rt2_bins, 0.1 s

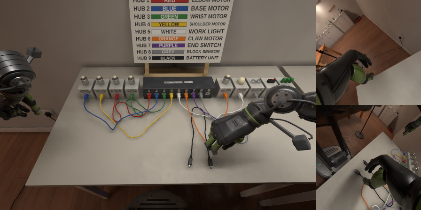R 282 -201 83, -4 -2 -100, -22 98 -1, 22, tips 15 28 124, 24 66 125, 6 65 125, -10 40 66, -22 39 60. L 383 426 145, 4 0 -100, 0 -100 0, 23, tips 15 -28 124, 24 -66 125, 6 -66 125, -10 -40 66, -21 -39 60. Base. Head 0 52. Camera 96 0 549, 62 0 -79, 0 -100 0

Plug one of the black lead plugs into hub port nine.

0 127 131 122 129 128 115 196 128 128 128 128 128 128 128 128 128 128 128 128 128 128 128 128 128 128 128 128 128 194 128 128 128 128 128 128 128 128 128 128 128 128 128 128 128 128 128 128 128 128
